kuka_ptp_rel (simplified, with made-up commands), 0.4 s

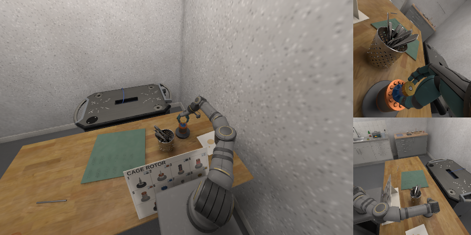R joints 49 88 79 50 -45 71 -75, 595 -101 148, 0 0 -100, 38 92 0, 39, tips 13 13 105, 20 65 105, 5 65 106. Torso joints 591. Base. Camera 18 134 816, 67 -21 -71, -30 -95 0

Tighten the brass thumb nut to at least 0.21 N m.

PTP_REL {A1 0.57, A2 -0.24, A3 -0.17, A4 1.07, A5 0.04, A6 -0.90, A7 1.07}
GRIP(28.9)
SET_thumb({thumb_x -1.1, thumb_y 6.9, thumb_z 0.0})
SET_index({index_x 0.0, index_y -5.1, index_z 0.0})
SET_middle({middle_x 0.0, middle_y -4.8, middle_z 0.0})
